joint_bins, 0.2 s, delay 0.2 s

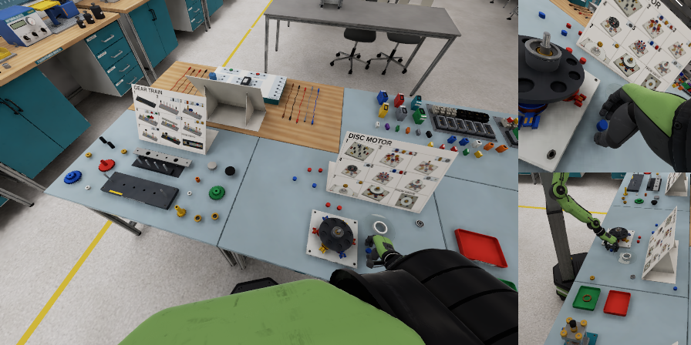R joints -35 40 77 -14 60, 221 -484 16, 0 0 -100, 88 -48 0, 33, tips 15 23 124, 23 71 126, 6 71 125, -10 40 66. Torso joints 914. Base. Head -10 56. Camera 120 -13 856, 55 -10 -83, -18 -98 0

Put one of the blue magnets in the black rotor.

128 128 128 128 128 48 128 130 128 128 125 128 128 125 128 128 128 128 128 128 128 128 128 128
